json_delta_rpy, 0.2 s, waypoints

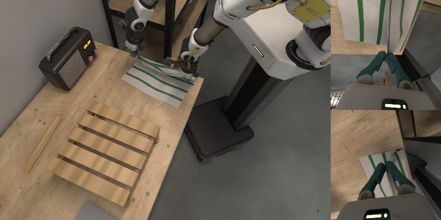R 522 -216 91, 10 -15 -98, -79 -62 2, 1. L 356 -7 90, -14 -11 -98, -77 -61 18, 1. Camera 658 425 771, -20 -42 -88, -92 38 3

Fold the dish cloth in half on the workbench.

{"right": {"position": {"x": 18.8, "y": 15.9, "z": -18.1}, "rotation": {"roll": -0.4, "pitch": 0.3, "yaw": 0.0}}, "left": {"position": {"x": 19.2, "y": 16.2, "z": -19.0}, "rotation": {"roll": -2.0, "pitch": 2.5, "yaw": 0.0}, "grip": 0.01}}
